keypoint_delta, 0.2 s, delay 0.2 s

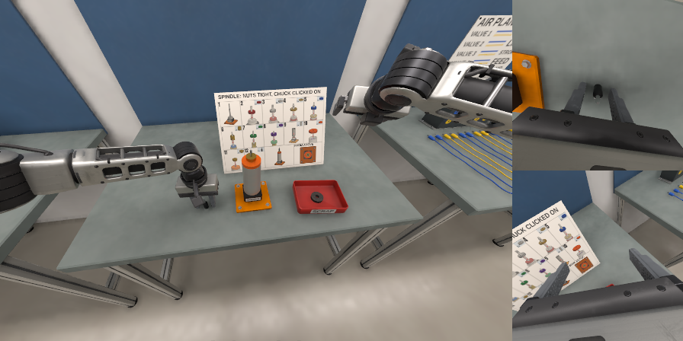R 278 224 427, 23 65 73, 95 0 -30, 110. L -170 489 318, 0 100 0, -100 0 -9, 42. Base. Head 0 46. Camera 509, 0 72 70, 100 0 0

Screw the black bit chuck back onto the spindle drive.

R500500500495500502504500499 L501506499499500500499500500 E499500
